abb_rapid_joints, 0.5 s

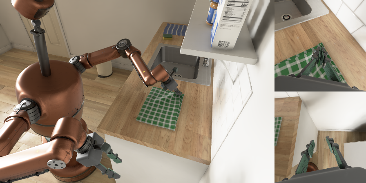R joints 109 88 -67 82 -77 84 4, 710 -363 1044, 46 14 -88, 30 -95 0, 49. L joints 119 50 -95 78 76 -87 -82, 871 257 950, 43 42 -80, 71 -71 1, 2. Torso joints 179. Camera 895 -621 1721, -25 70 -67, 95 33 -1
T_ROB_R: MoveAbsJ [108.7,88.3,-67.0,81.7,-77.2,84.0,4.2], vmax, fine, tool0;
T_ROB_R: g_MoveTo 49.4;
T_ROB_L: MoveAbsJ [119.3,49.6,-95.0,77.7,75.9,-87.1,-82.1], vmax, fine, tool0;
T_ROB_L: g_MoveTo 1.9;
Set_torso [178.6];

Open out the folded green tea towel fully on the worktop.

T_ROB_R: MoveAbsJ [108.7,88.2,-67.0,81.6,-77.2,84.1,4.2], vmax, fine, tool0;
T_ROB_L: MoveAbsJ [124.1,45.2,-93.1,73.3,79.5,-92.8,-84.1], vmax, fine, tool0;
T_ROB_L: g_MoveTo 0.0;
